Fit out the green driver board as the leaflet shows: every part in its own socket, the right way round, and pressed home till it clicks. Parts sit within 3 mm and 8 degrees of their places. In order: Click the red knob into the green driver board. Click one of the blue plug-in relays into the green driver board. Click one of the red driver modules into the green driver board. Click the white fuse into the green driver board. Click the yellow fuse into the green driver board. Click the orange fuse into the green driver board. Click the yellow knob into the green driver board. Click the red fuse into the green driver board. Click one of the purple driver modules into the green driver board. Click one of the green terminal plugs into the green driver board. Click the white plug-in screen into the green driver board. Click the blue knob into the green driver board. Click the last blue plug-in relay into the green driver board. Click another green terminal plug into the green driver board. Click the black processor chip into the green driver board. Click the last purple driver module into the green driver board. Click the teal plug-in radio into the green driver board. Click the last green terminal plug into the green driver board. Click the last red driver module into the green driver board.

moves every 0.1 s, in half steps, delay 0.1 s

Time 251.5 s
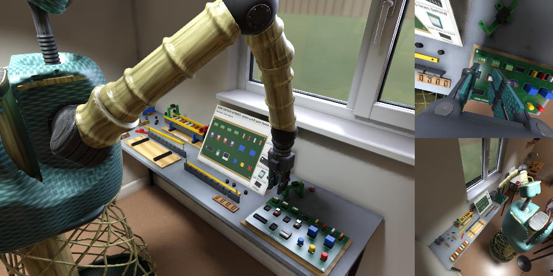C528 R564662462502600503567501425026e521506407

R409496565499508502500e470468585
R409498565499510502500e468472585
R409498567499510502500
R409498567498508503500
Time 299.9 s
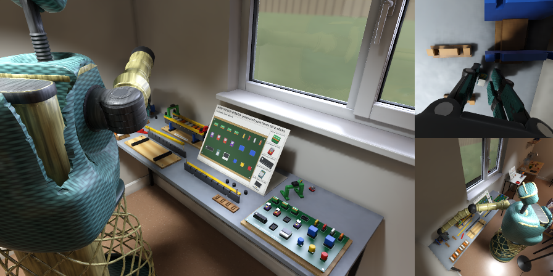C528 R395686692500600500590500543027e423573589

R497506500
hold
hold
R500498500500500500473
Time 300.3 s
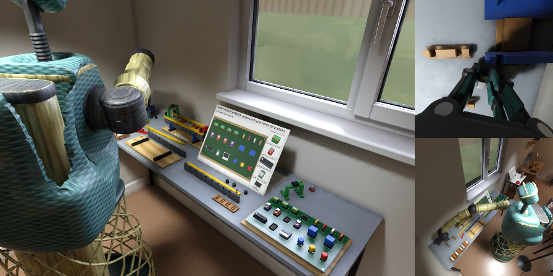C528 R395688692500600500590500543027e422574589

hold
hold
hold
hold
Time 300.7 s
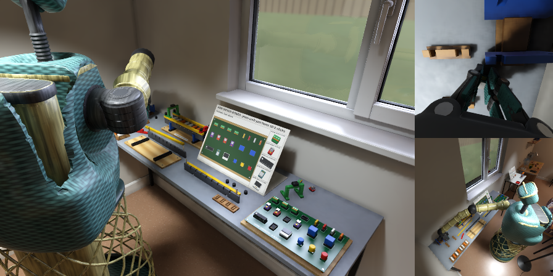C528 R395688692500600500590500543014e422574589

hold
R500476500
R501448498
R500416497e513436492
R502400494
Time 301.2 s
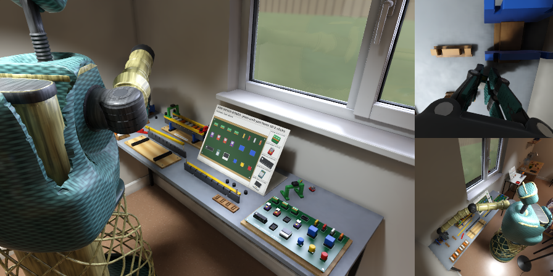C528 R395681692500600500590500543014e423570589

R516398477
R530412455
R543430435
R552448422
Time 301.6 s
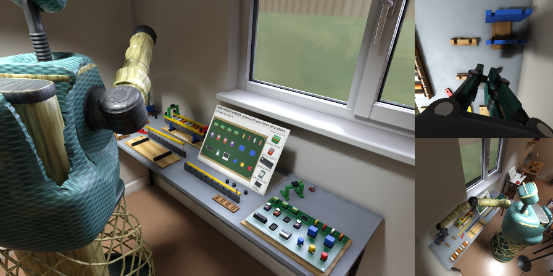C528 R399661685500600501590500543014e428548584

R557464415497502500500
R559474409
R560478408498502499500
R561478409498502499500
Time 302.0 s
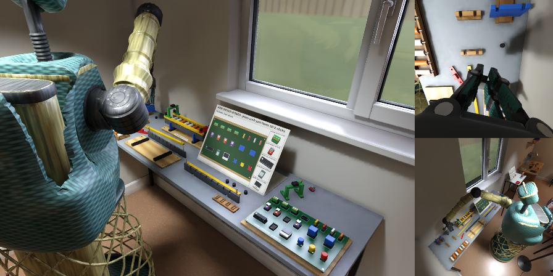C528 R412653666500600501591500542014e438526575

R561480409497504500500e550434452
R561480409497506500500e551438450
R561480409498506499500
R557478411498506499500
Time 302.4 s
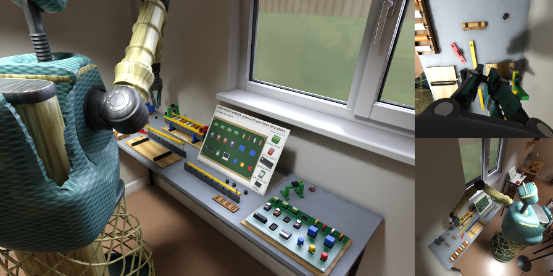C528 R425649647499600501592500539014e448510564

R559480409498506499500
R560480410497508500500
R560480410497508500500
R557478411498508499500
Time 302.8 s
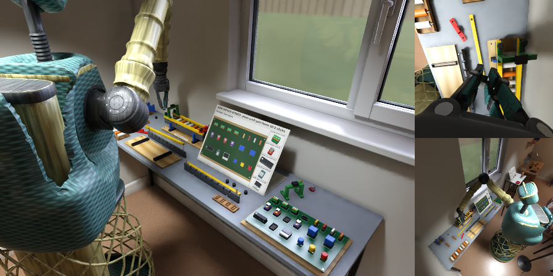C528 R438645627499600501594500534014e456497552

R559478409498510499500
R557478411498512499500
R560480410498512499500
R559480412498512499500
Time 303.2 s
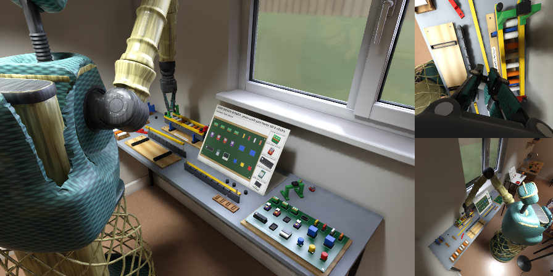C528 R451640608500600501596500527014e463486539

R552480419498512499500
R544484433497510500500
R531490454497508500500
R520494473498504499500
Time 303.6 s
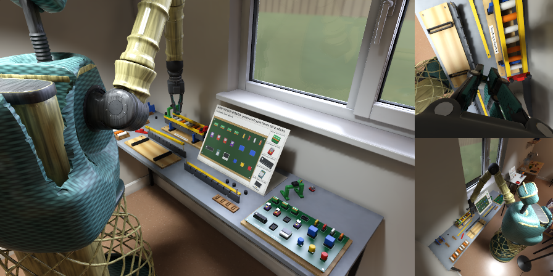C528 R461636591499600501598501519014e468479526

R509496487
hold
hold
hold
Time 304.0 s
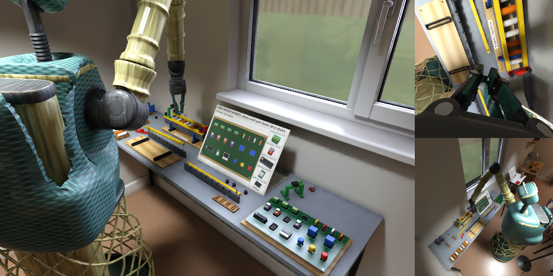C528 R463636589500600500598500518014e469477523

hold
hold
B500500495
B500500486
B500500474
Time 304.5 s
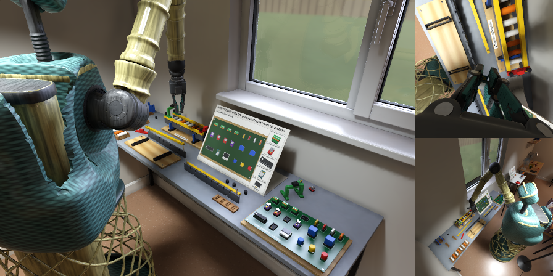C528 R464636588500600500598500517014e469478522

R502500497 B500500464
B500500454
R501500498 B500500446
B500500438
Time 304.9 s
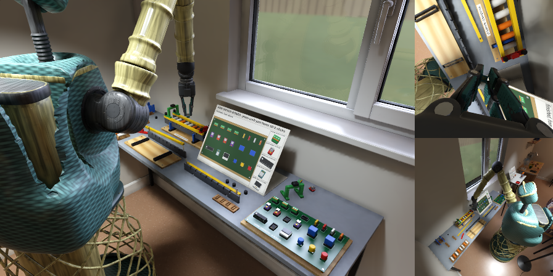C528 R478636578500600500600500507014e476478512

R501498498500502500500 B500500432
B500500426
B500500423
B500500420
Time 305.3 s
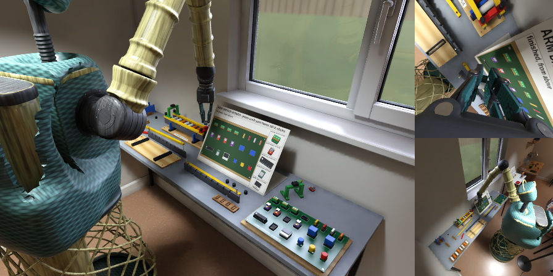C528 R502636555500600500599500486014e487478490

B500500421
B500500422
B500500424
B500500429
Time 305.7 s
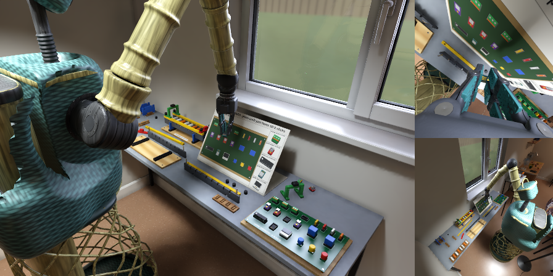C528 R523636521500600500593500463014e493478463

B500500433
B500500440
R499500502 B500500448
B500500458
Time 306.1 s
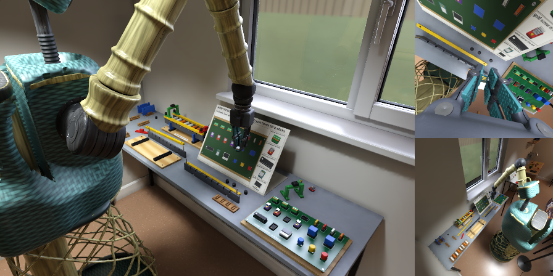C528 R535636487500600500582500443014e492478434

B500500468
R498500503 B500500478
B500500489
R499500504e504502495
